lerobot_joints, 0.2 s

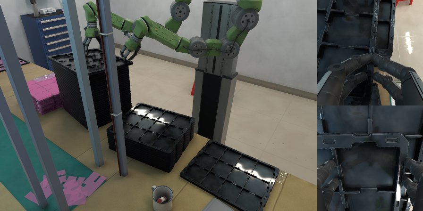R joints 52 27 69 20 123 149 -105, 431 -619 420, 8 0 -100, -99 12 -8, 115, tips 18 -66 148, 18 65 147, -18 65 147, -18 -66 147. L joints -53 21 59 39 53 -108 88, 407 -358 425, 5 -57 -82, -100 4 -8, 0, tips 18 8 146, 18 -5 146, -18 -13 146, -18 13 146. Torso joints 827. Camera 1340 605 909, -67 -52 -53, -61 79 -1
{"right_j1.pos": 51.9, "right_j2.pos": 27.5, "right_j3.pos": 69.2, "right_j4.pos": 19.9, "right_j5.pos": 123.0, "right_j6.pos": 149.0, "right_j7.pos": -104.5, "right_grip.pos": 91, "right_thumb_x.pos": 18.4, "right_thumb_y.pos": -65.8, "right_thumb_z.pos": 147.7, "right_index_x.pos": 18.4, "right_index_y.pos": 65.0, "right_index_z.pos": 147.2, "right_middle_x.pos": -18.4, "right_middle_y.pos": 65.0, "right_middle_z.pos": 147.2, "right_ring_x.pos": -18.4, "right_ring_y.pos": -65.7, "right_ring_z.pos": 147.2, "left_j1.pos": -52.6, "left_j2.pos": 20.9, "left_j3.pos": 59.5, "left_j4.pos": 39.4, "left_j5.pos": 52.7, "left_j6.pos": -108.4, "left_j7.pos": 88.4, "left_grip.pos": 0, "left_thumb_x.pos": 18.5, "left_thumb_y.pos": 8.3, "left_thumb_z.pos": 146.1, "left_index_x.pos": 18.4, "left_index_y.pos": -4.7, "left_index_z.pos": 146.1, "left_middle_x.pos": -18.4, "left_middle_y.pos": -12.8, "left_middle_z.pos": 146.1, "left_ring_x.pos": -18.4, "left_ring_y.pos": 12.6, "left_ring_z.pos": 146.3, "t1.pos": 826.5}

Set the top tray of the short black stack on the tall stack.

{"right_j1.pos": 54.6, "right_j2.pos": 39.9, "right_j3.pos": 57.1, "right_j4.pos": 15.8, "right_j5.pos": 123.5, "right_j6.pos": 145.3, "right_j7.pos": -103.6, "right_grip.pos": 79, "right_thumb_x.pos": 18.4, "right_thumb_y.pos": -30.5, "right_thumb_z.pos": 149.1, "right_index_x.pos": 18.4, "right_index_y.pos": 11.1, "right_index_z.pos": 144.7, "right_middle_x.pos": -18.4, "right_middle_y.pos": 11.2, "right_middle_z.pos": 145.2, "right_ring_x.pos": -18.4, "right_ring_y.pos": -10.3, "right_ring_z.pos": 144.7, "left_j1.pos": -54.3, "left_j2.pos": 33.2, "left_j3.pos": 49.5, "left_j4.pos": 33.0, "left_j5.pos": 53.3, "left_j6.pos": -104.6, "left_j7.pos": 86.8, "left_grip.pos": 0, "left_thumb_x.pos": 18.5, "left_thumb_y.pos": 5.8, "left_thumb_z.pos": 145.1, "left_index_x.pos": 18.4, "left_index_y.pos": -0.3, "left_index_z.pos": 144.4, "left_middle_x.pos": -18.4, "left_middle_y.pos": -7.2, "left_middle_z.pos": 144.2, "left_ring_x.pos": -18.4, "left_ring_y.pos": 7.1, "left_ring_z.pos": 144.4, "t1.pos": 823.7}
